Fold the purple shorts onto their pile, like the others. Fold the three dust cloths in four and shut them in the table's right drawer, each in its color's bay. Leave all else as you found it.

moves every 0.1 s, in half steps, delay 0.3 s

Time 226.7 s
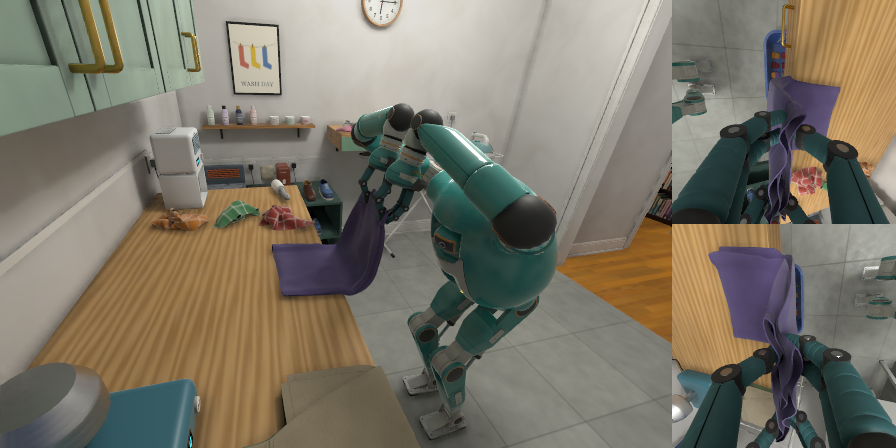C527 R524582455473595488592530524000t500491646i512507648m488507648e525549532 L531582426471596498408471475000t500510646i512495648m488496647e580555366

R438498484502500488500e498510469 L440498483504500491500e481490525
R442498485504500491500 L444498485501500492500e478490528
R446498486503500493500 L446498486501500492500
R450506486 L450504486
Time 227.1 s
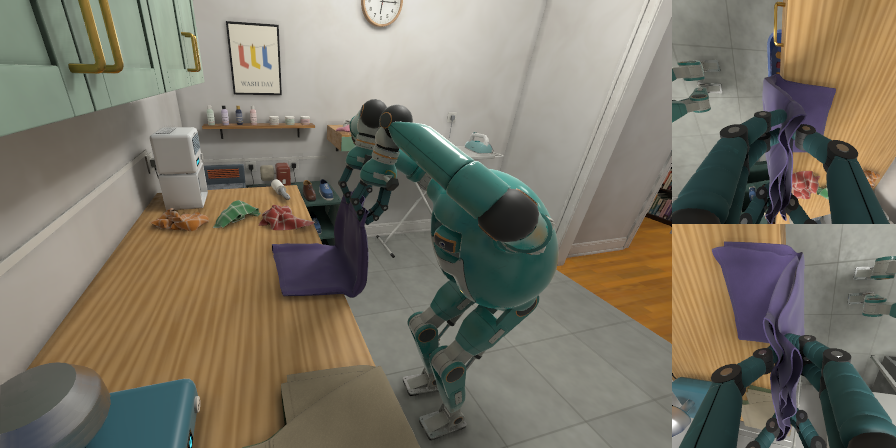C527 R511581452482598490595520525000t500491646i512507648m488507648e525550528 L518581423480598501405481474000t500510646i512495648m488496647e575555371

R451512489 L454510487
R455516489 L456516487
R459520490 L459522488
R463524491 L461526489
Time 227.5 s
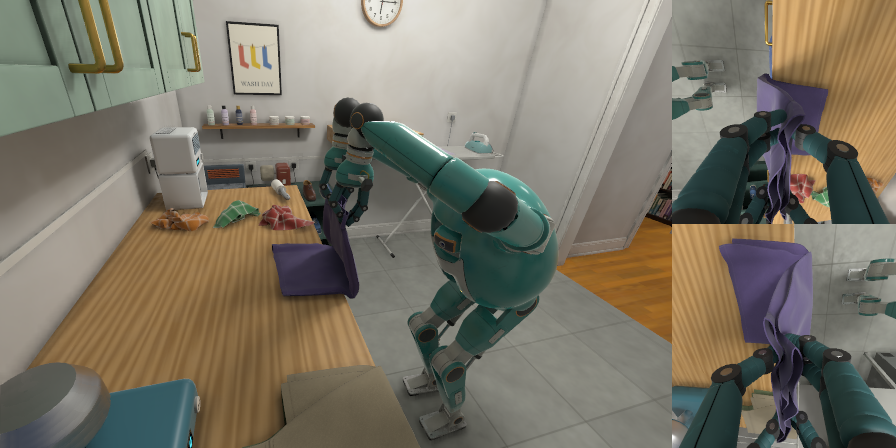C527 R499582448488599492596513525000t500491646i512507648m488507648e525552519 L506582420486599502404487474000t500510646i512495648m488495647e569554377

R465524491500500500500 L465524491
R467522492 L469524490
R473520493 L475522491
R485512495 L487512495
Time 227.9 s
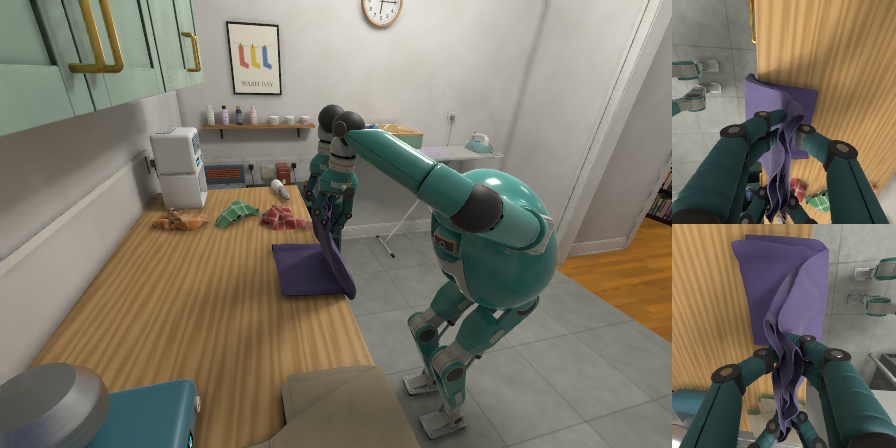C527 R490586446488599492596514525000t500491646i512507648m488507648e525555514 L497586417486599502404487475000t500510646i512495648m488495647e565556381

R496504499
L500500500
hold
hold
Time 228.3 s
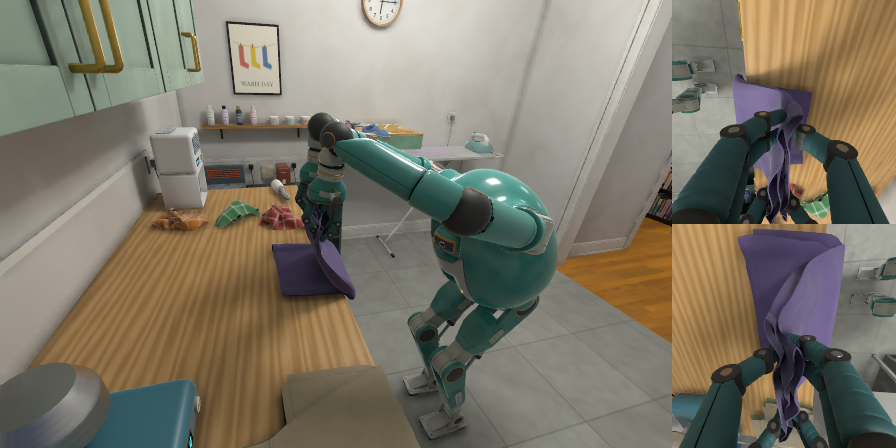C527 R484590444488599492596513525000t500491646i512507648m488507648e525558510 L491590416485599502404487474000t500510646i512495648m488495647e562559383

hold
hold
hold
hold
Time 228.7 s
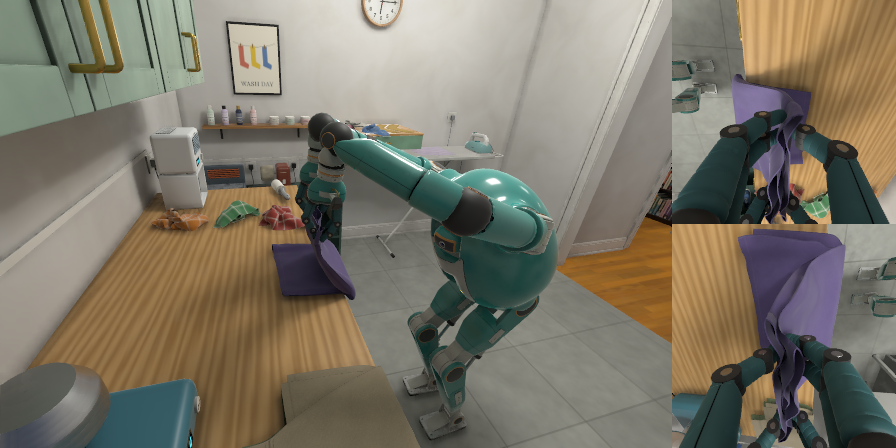C527 R484590445488599492596514525000t500491646i512507648m488507648e525558511 L491591416485599502404486474000t500510646i512495648m488495647e562559383

R492508499500500502500 L493506497
R482516497 L483516495500500502500
R477524494499500504500 L477522494499500504500
R475526493497500506500 L475524493499500506500
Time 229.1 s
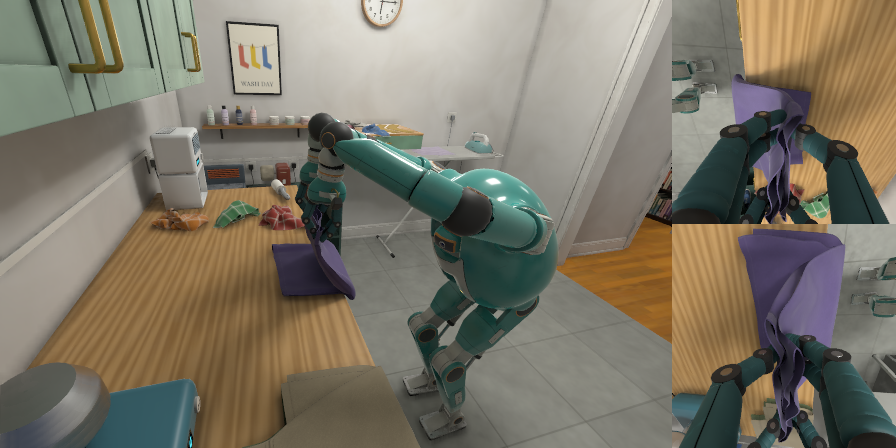C527 R484590445488599492596514525000t500491646i512507648m488507648e525558511 L491591416485599502404486474000t500510646i512495648m488495647e562559383

R473528493497500506500 L473528493497500506500
R471532492499500506500 L471532490497500506500
R469536490499500506500 L469536490499500506500
R467538490497500506500e497518493 L467538490499500508500
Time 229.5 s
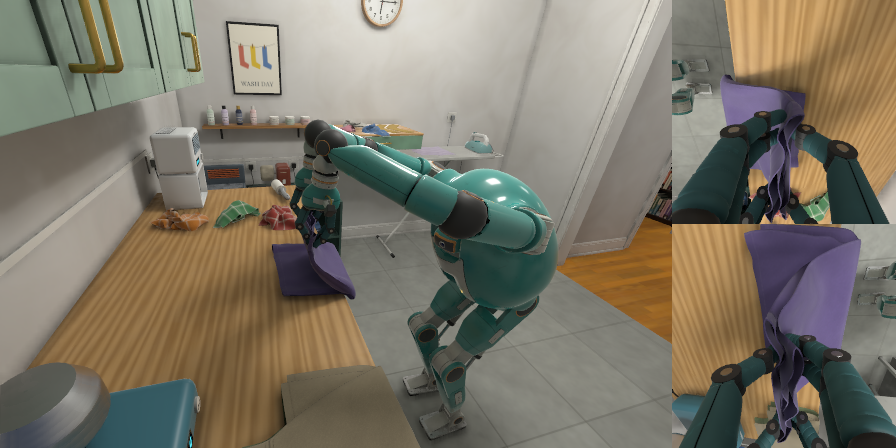C527 R479595443485598491595517525000t500491646i512507648m488507648e524561510 L486595415483598502405484475000t500510646i512495648m488495647e561561383

R467540492497500507500e496516499 L467540490497500507500
R469540492499500508500 L467542492497500507500
R469544492498500510500 L467546492499500508500
R469544490496500509500 L469546492498500510500
